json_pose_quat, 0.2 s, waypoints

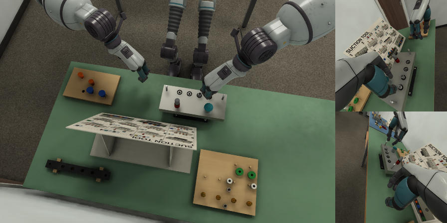R 576 -148 900, 0 0 -100, 53 85 0, 32, tips 21 32 153, 34 84 155, 9 85 154. L 632 171 946, -1 -1 -100, -69 72 0, 11, tips 22 -35 153, 23 -80 155, 8 -54 93. Base. Camera 1052 104 1772, -35 -10 -93, -19 98 -3
{"right": {"position": [0.576, -0.148, 0.900], "rotation": [0.000, -0.275, -0.962, 0.001], "gripper": 0.032, "thumb": [0.021, 0.032, 0.153], "index": [0.034, 0.084, 0.155], "middle": [0.009, 0.085, 0.154]}, "left": {"position": [0.632, 0.171, 0.946], "rotation": [0.008, 0.372, -0.928, 0.004], "gripper": 0.011, "thumb": [0.022, -0.035, 0.153], "index": [0.023, -0.080, 0.155], "middle": [0.008, -0.054, 0.093]}, "base": [0.000, 0.000, 0.000]}

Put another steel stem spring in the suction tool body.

{"right": {"position": [0.576, -0.148, 0.899]}, "left": {"position": [0.664, 0.181, 0.956], "rotation": [0.007, 0.407, -0.913, 0.005], "gripper": 0.010, "thumb": [0.022, -0.036, 0.153], "index": [0.023, -0.079, 0.155]}}
